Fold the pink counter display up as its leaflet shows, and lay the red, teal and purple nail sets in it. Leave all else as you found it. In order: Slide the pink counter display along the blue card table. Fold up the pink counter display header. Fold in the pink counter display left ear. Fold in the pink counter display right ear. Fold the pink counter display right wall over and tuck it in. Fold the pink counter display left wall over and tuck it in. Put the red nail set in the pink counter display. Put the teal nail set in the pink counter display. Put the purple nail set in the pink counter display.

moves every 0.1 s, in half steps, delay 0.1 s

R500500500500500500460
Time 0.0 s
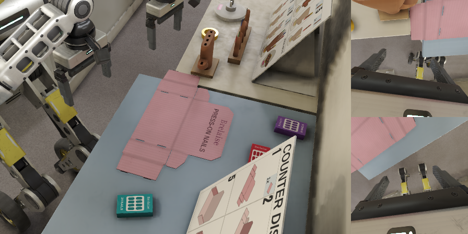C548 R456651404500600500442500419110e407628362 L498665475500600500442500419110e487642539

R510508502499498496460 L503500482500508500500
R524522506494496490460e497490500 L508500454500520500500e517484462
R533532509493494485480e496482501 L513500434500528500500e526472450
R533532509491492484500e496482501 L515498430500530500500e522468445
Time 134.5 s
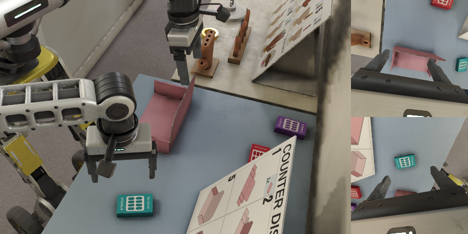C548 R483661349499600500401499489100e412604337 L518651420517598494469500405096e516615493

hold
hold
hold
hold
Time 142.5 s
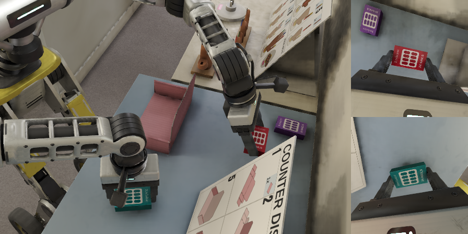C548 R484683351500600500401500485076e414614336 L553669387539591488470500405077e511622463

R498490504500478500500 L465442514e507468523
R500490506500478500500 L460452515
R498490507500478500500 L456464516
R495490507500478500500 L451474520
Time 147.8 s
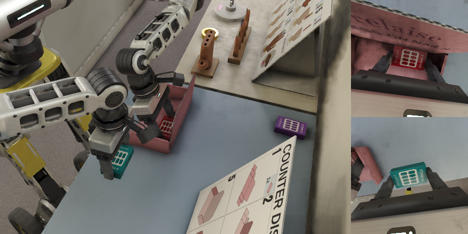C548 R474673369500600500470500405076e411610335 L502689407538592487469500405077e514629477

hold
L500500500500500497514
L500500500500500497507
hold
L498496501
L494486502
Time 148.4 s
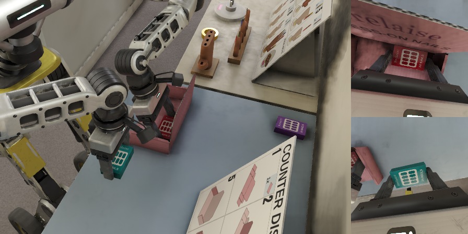C548 R474673369500600500470500405076e411609335 L502689407539591487469500405084e514629477

L491472505
L488458505
L490452503
L494468502
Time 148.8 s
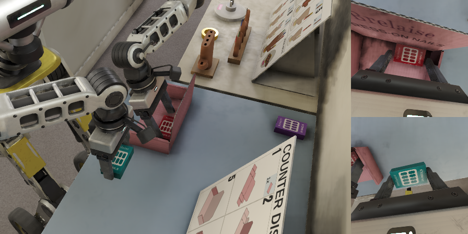C548 R474673369500600500470500405076e411609335 L500682408539591487469500405084e515625477

hold
hold
hold
hold
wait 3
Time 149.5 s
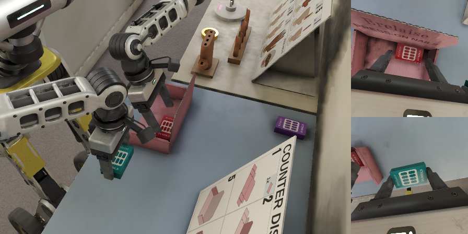C548 R474673369500600500470500405076e411609335 L499680408539591487469500405084e515625477

L503472503500500500496
L505440509
L507424515500498500496
L509424516e500458516
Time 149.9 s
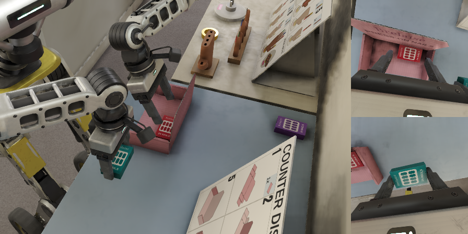C548 R474673369500600500470500405076e411609335 L500669410539591488470500405076e515620479

L510432518501500502496e499460517
L513442518e500470521
L526456515e499478524
L542468512
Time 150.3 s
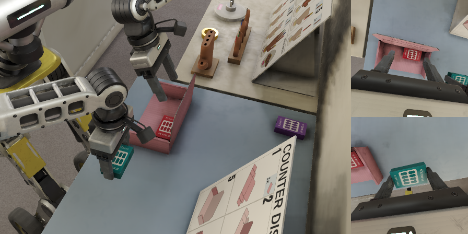C548 R474673369500600500470500405076e411609335 L504656414538591488470500405072e515613484

L557476509
L573482506
R502500506 L580488505
R504500515 L582492504
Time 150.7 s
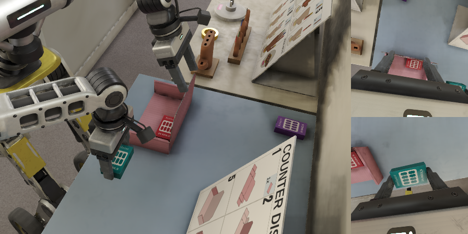C548 R474673370500600500470500405076e412609335 L519652415538592488470500405072e515613491

R508500528 L583498503
R511500538 L584504500500502497500
R516500550 L587510500
R519500557 L591516499500502500500e500502503
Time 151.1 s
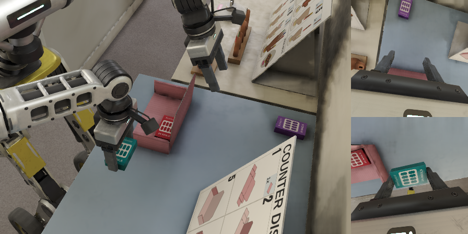C548 R477673377500600500470500405076e417609338 L537653416539591488469501405072e516614493

R522500560 L592520498e500504494
R523498564 L590522495499502498500
R524498566 L586524493
R521500566 L583524493499502498500
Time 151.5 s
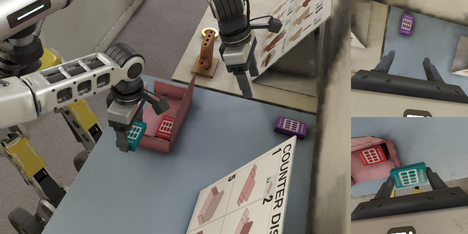C548 R482673391500600500470500405076e427609346 L557657415538592487468500405072e516616490

R519500563 L572526492
R519500560 L562530493500502500500
R519502554 L552532493
R519502547 L545532491
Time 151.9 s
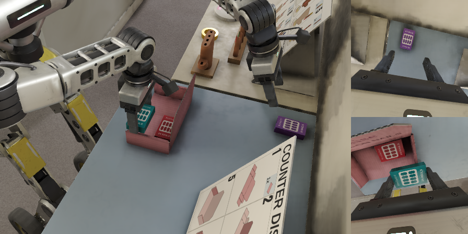C548 R486673404500600500470500405076e435610355 L571664414538592487466500406072e516620484

R515502537 L539534491
R509504526 L536538493
R506510516 L533542496
R503518510 L529544497
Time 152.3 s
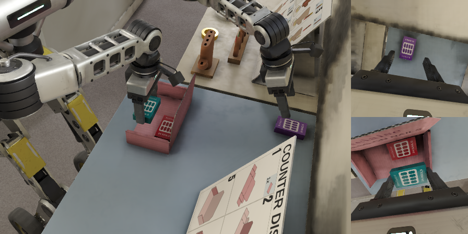C548 R489675411500600500470500405076e438611360 L580672412538592487466500406072e515624477

R501528507e506508508 L523548496
R501534504 L517546496
R501522502 L509528498
hold
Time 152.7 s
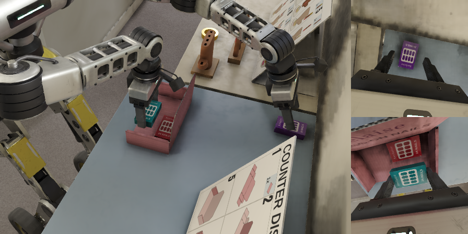C548 R489680412500600500470500405076e439613361 L583681412538592487466500406072e513628472

hold
L500500500
hold
R500502500 L500502500500500500496
R499508498 L500504500
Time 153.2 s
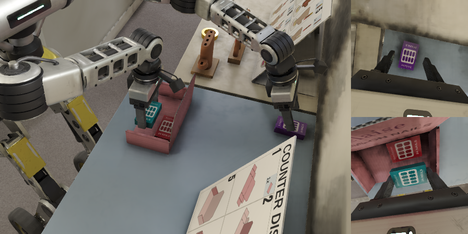C548 R489681412500600500470500405076e439613361 L583681412538592487466500406069e513628472

R499512498 L500508500500500500497
R499512498 L502508499
R500512500501502502500 L502508499
R500512500 L500508500
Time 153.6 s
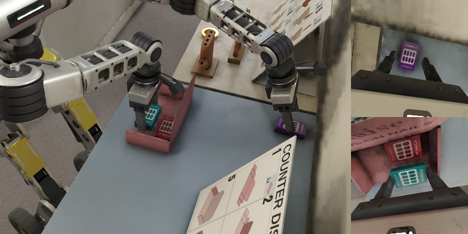C548 R489683411500600500469500405076e440614360 L584683411538592487466500406066e513629471

R500512500500500500500 L500510500499502498500
R499512498 L502510499
R499512498 L502510499
R500512500 L500510497
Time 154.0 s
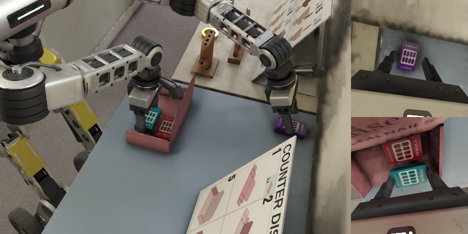C548 R489686411500600500469500405076e440616360 L584685411539591486466500406066e513630471

R500510500 L500512500
R500510500 L500512500
R500510500 L502512499
R500510500 L502512499
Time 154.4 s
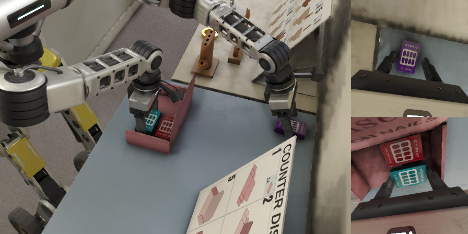C548 R489688411500600500469500405076e440617361 L584687411539591486466500406066e513631471

R500508500 L502512499
R500506500 L500512500
R501506502 L500510500500502500500
R501508502 L500508500
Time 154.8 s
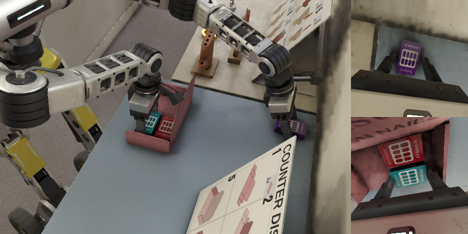C548 R489690411500600500469500405076e440618361 L584690411538591486465500406066e512632470

R500508500
R500508500
R500506500
R500500500
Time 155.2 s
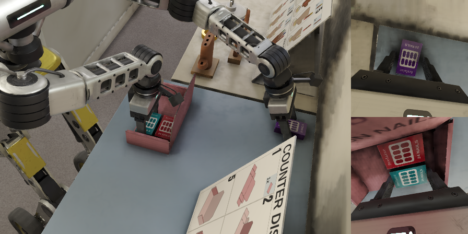C548 R489691411500600500469500405076e440619361 L584690411538591485465500406066e512633470

hold
hold
L500500500
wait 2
R500500500500500500514 L500500500500500500496
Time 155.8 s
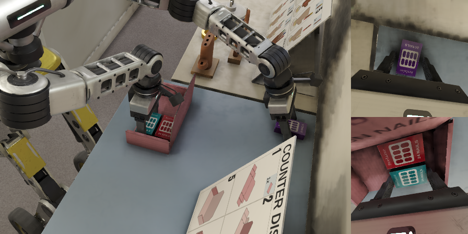C548 R489691411500600500469500405076e440618361 L584690411538591485465500406066e512633470

R500500500500500500507
R500500500500500500496 L500500500500500500496
hold
L500500500500500500496
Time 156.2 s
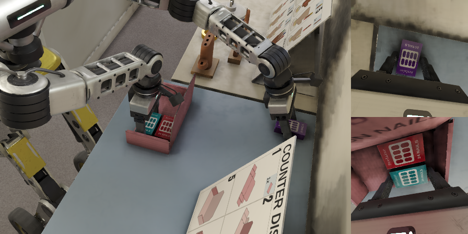C548 R489691411500600500469500405086e440618361 L584690411538591485465500406059e512633470

hold
L500500500500500500496
hold
L500500500500500500496
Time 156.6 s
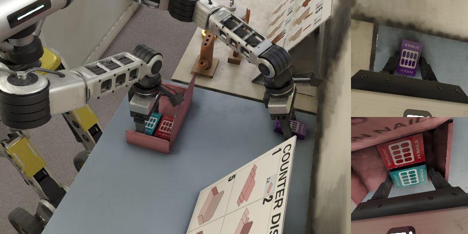C548 R489691411500600500469500405086e440618361 L584690411538591485465500406051e512633470

R500500500500500500497
L500500500500500500496
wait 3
L500500500500500500496
hold
hold
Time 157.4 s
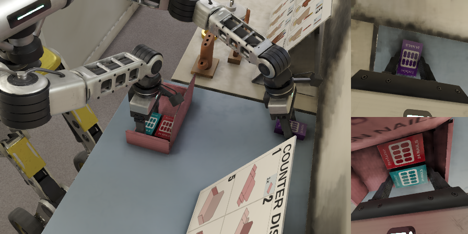C548 R489691411500600500469500405083e440618361 L584691411538591485465500406045e512633470

R500484500 L498490501
R498466501 L498478501
R497458503 L497468500
R496460501 L494466500501500502500
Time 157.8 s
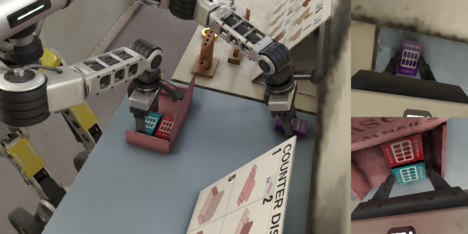C548 R488685412500600500469500405083e440615360 L584686411538591485465500406045e513631471

R496464501 L491460502
R494464500500500500507 L487452503
R489464493500496500500 L478442505
R481464484500494500500 L468434506
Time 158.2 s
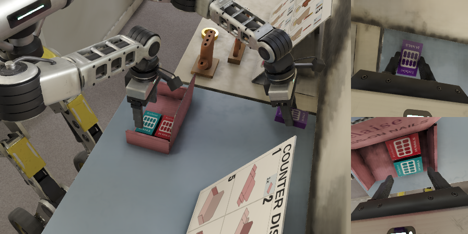C548 R487677411500600500470500405090e438611359 L581676412538591486465500406045e514626476

R472466474501494502500 L460432508
R468468465501494502500e485492479 L455434509e505468537
R467472460500494500500e465482462 L454444507e500470534
R464478457500494500510e459478461 L452454509
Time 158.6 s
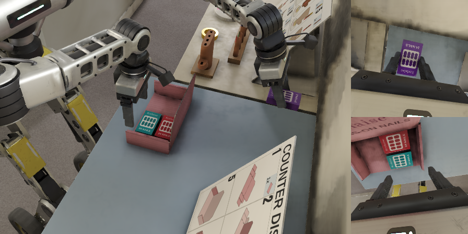C548 R480670404500600500475500403090e432607351 L571662413539591486465500406045e516620484

R465484459500494500500 L449464511
R468488462499492498500 L445470512498498501500
R469488463500492497500 L436476514498496501500
R471488462500492497500 L428478514
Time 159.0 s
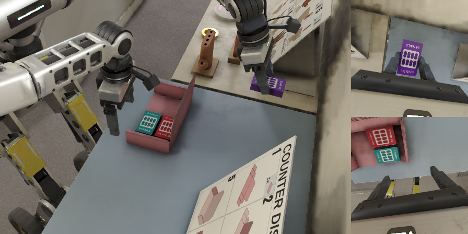C548 R473667396501600500480501402100e422605343 L559655416538591486466500406045e516618492

R469490460499494498500 L419480513501498502500
R469492460497494497500 L417484513501498502500e498488523
R470494458499492496500 L419488513501498502500e497486518
R471496456500492497500 L421492514501498502500
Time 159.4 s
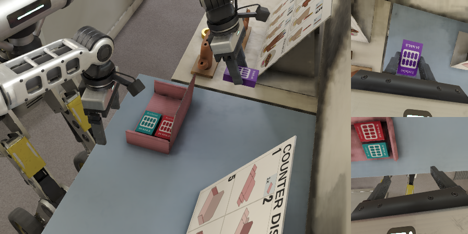C548 R466665387504600500486500401100e412605337 L541651419539591487468500405045e515616497

R471496456499492498500 L424494515501496502500
R470494458499492498500 L425494513
R470496455499492498500e447498477 L426498515
R473498455500494497500 L425502516
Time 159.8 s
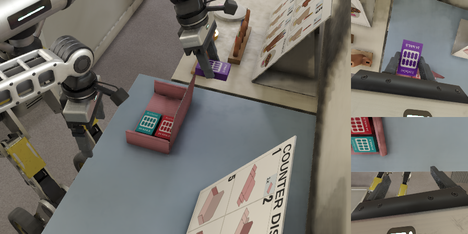C548 R460664377506600500492500400100e401606331 L525650423539591488469500405045e515615499

R484500472 L423508518
L422514516
R500500500 L426516515
L436518514
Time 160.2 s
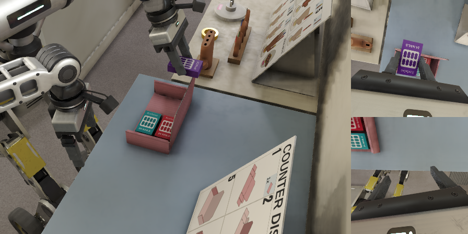C548 R458664374507600500493501400100e396607330 L508652427539591487469500405045e515615498

L452518512
L468520509e499490496
L483524504500500500500e498484501
L494528502e500496506
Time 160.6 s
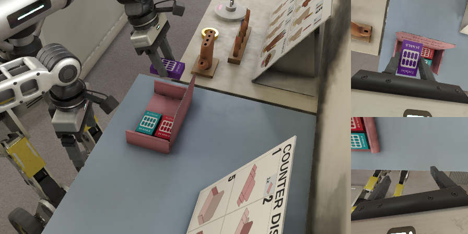C548 R457664374507600500493501400100e397607330 L500657429539591488469500405045e515614497

L501538502
L501548502
L503554497
L503558495
